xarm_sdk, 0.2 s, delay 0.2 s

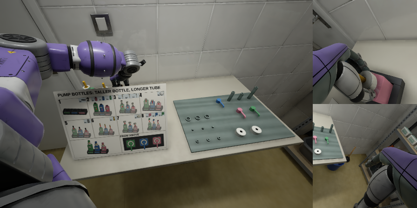R 439 -400 408, 0 0 -100, 100 0 0, 96, tips 15 -12 123, 21 106 124, 4 106 125, -13 107 122. L 444 513 129, 0 0 -100, 7 -100 0, 39, tips 15 -20 125, 24 -73 126, 6 -74 126, -10 -40 66. Base. Head 37 46. Camera 134 49 556, 56 42 -72, 60 -80 0
right.set_servo_cartesian([439.4, -399.6, 408.1, 180.0, 0.0, 90.0])
right.set_gripper_position(850)
right.move_thumb(15.0, -12.0, 123.1)
right.move_index(21.1, 105.7, 124.2)
right.move_middle(4.0, 106.2, 125.3)
right.move_ring(-12.5, 106.7, 121.6)
left.set_servo_cartesian([444.4, 512.7, 129.0, 180.0, 0.0, 3.8])
left.set_gripper_position(341)
left.move_thumb(15.5, -20.1, 124.7)
left.move_index(23.9, -72.9, 125.7)
left.move_middle(6.5, -74.3, 125.7)
left.move_ring(-9.8, -40.3, 65.9)
base.move(0.0, 0.0, 0.0)
head.move(37.1, 45.7)

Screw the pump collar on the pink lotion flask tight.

right.set_servo_cartesian([438.6, -399.6, 408.3, 180.0, 0.0, 90.0])
left.set_servo_cartesian([443.6, 513.1, 128.3, 179.7, 0.1, -36.8])
left.set_gripper_position(183)
left.move_thumb(15.9, -35.5, 121.5)
left.move_index(22.8, -66.3, 124.6)
left.move_middle(6.1, -67.3, 123.1)
left.move_ring(-9.8, -40.3, 62.9)
base.move(0.1, -0.1, 0.0)
